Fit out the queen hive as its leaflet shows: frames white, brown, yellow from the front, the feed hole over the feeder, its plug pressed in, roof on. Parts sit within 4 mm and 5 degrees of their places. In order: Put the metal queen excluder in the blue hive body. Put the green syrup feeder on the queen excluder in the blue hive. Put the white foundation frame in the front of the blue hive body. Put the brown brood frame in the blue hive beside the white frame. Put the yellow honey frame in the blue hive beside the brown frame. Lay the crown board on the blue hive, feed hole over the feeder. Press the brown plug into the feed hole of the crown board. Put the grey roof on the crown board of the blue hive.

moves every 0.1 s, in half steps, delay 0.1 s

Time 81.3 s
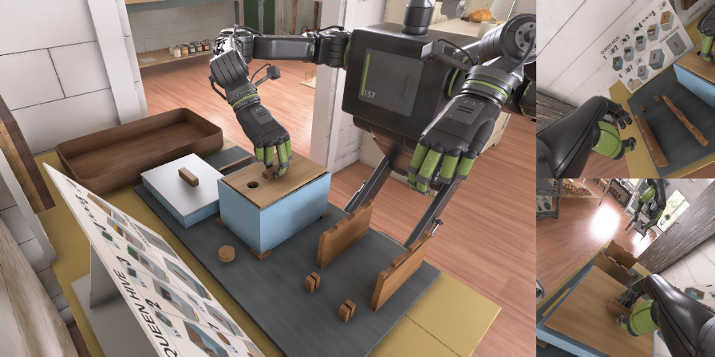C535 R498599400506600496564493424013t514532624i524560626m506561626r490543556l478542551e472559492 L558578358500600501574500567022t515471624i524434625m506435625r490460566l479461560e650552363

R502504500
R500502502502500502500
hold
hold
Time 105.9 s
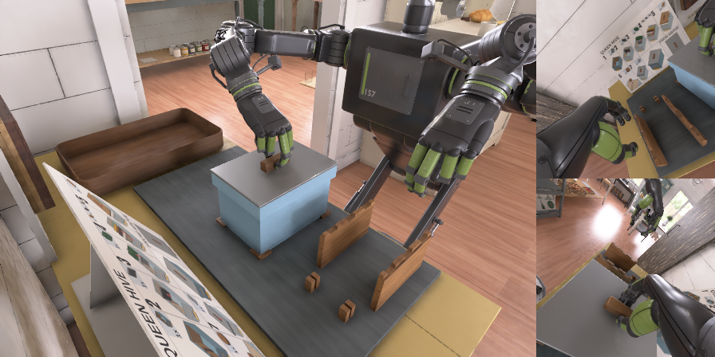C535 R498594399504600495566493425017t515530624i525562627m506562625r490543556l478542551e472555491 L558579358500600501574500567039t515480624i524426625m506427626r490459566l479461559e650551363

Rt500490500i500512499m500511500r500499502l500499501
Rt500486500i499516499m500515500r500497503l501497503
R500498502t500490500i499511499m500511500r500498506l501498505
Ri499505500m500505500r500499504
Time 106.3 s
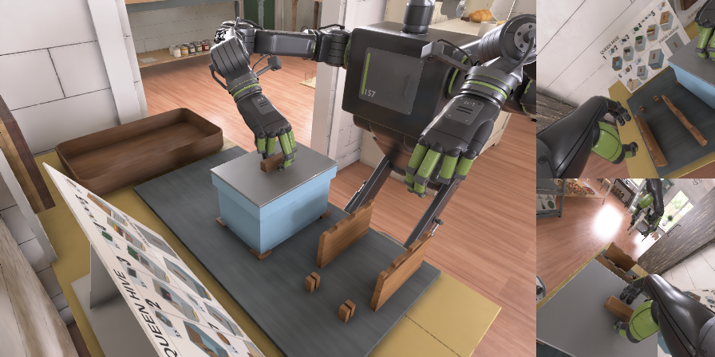C535 R498594399504600495566493425042t515518624i524576625m506575625r490541558l479539553e472555491 L558579358500600501574500567039t515480624i524426625m506427626r490459566l479461559e650551363

Rt500499500l500500503
Rr500500502
R501484504l500500502
R501462504r500500502e505476493
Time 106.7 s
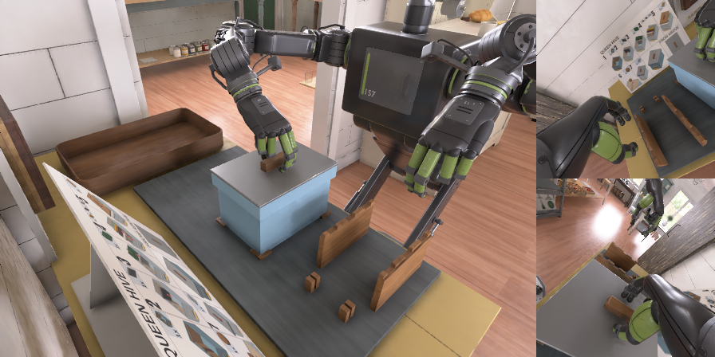C535 R498594399504600495566493425047t515516624i524578625m506578625r490540563l479539557e472555491 L558579358500600501574500567039t515480624i524426625m506427626r490459566l479461559e650551363

R501438506r500500502l500500502e507464495
R499420510r500500502e508464499
R495416527r500500502e504464514
R487426554e497466537
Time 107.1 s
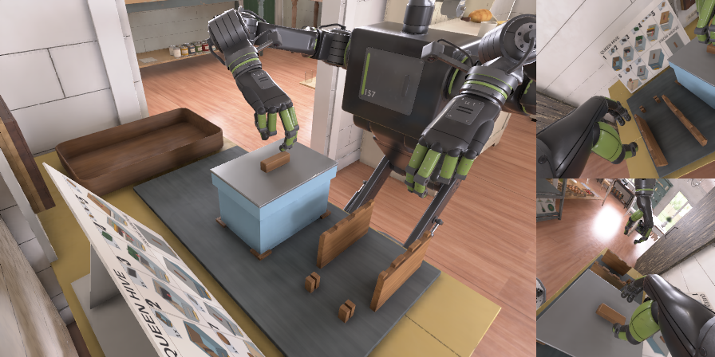C535 R498580401504600495566493426047t515516624i524578625m506578625r490540565l478539559e474549491 L558579358500600501574500567039t515480624i524426625m506427626r490459566l479461559e650551363

R482442577
R481458589
R483470583
R485478569
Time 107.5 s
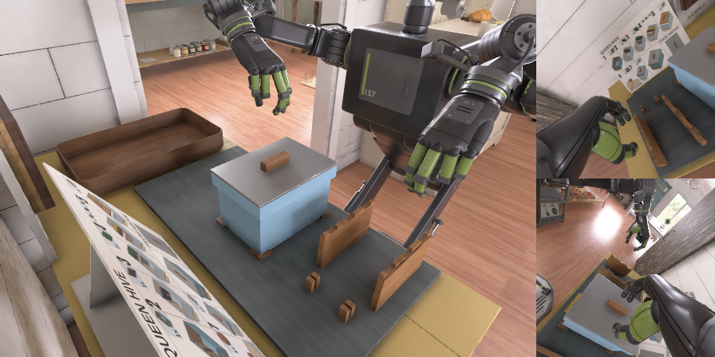C535 R494569417504600494566493425047t515516624i524578625m506578625r490540566l478539559e472544504 L558578359500600501574500567039t515480624i524426625m506427626r490459566l479461559e650551363

R490488544
R497494521
hold
hold
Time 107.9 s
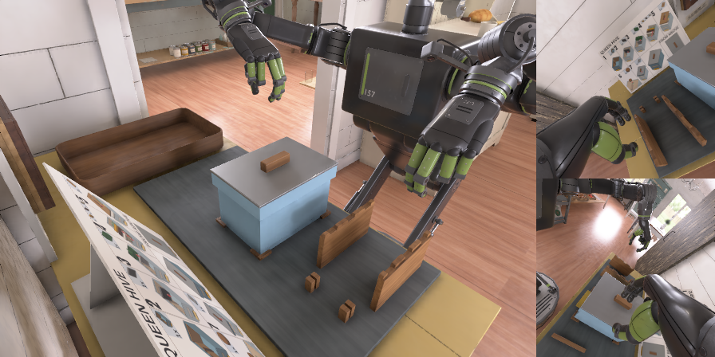C535 R493567425504600494566493425047t515516624i524578625m506578625r490540566l478539559e471545513 L558579359500600501574500567039t515480624i524426625m506427626r490459566l479461559e650551363

hold
hold
hold
hold
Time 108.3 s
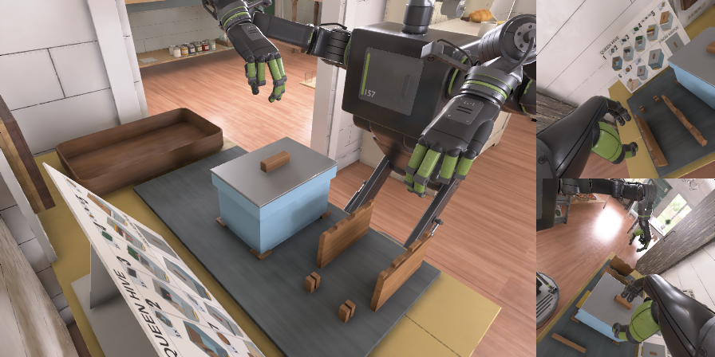C535 R493567424504600495566493425047t515516624i524578625m506578625r490540566l478539559e471545513 L558579359500600501574500567039t515480624i524426625m506427626r490459566l479461559e650551363

hold
hold
hold
hold
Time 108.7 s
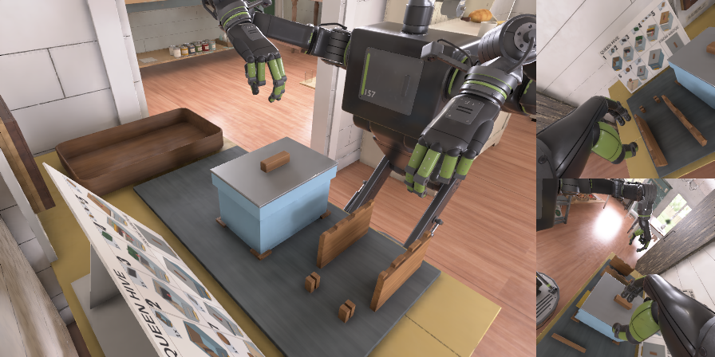C535 R493567424504600495566493425047t515516624i524578625m506578625r490540566l478539559e471545512 L558579358500600501574500567039t515480624i524426625m506427626r490459566l479461559e650551363

done
